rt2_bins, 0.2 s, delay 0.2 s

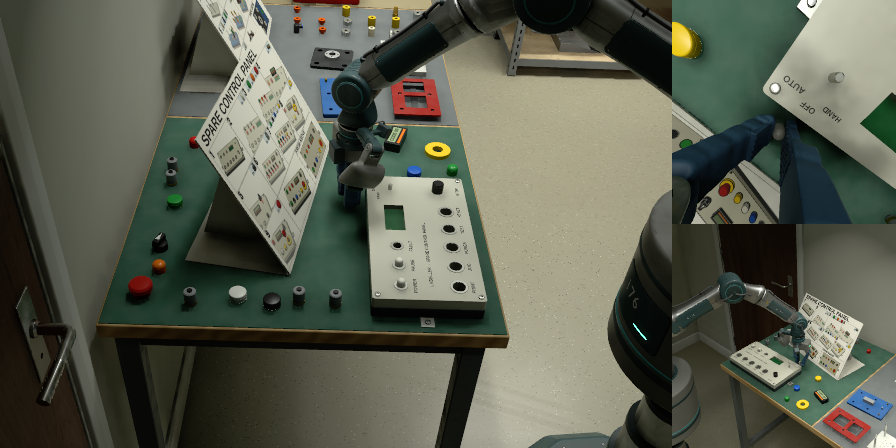R 609 -337 23, 0 0 -100, -25 97 0, 13. Base. Camera 784 797 911, -10 -76 -64, -99 10 4

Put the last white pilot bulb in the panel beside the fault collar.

0 127 128 137 128 128 128 254 128 128 128
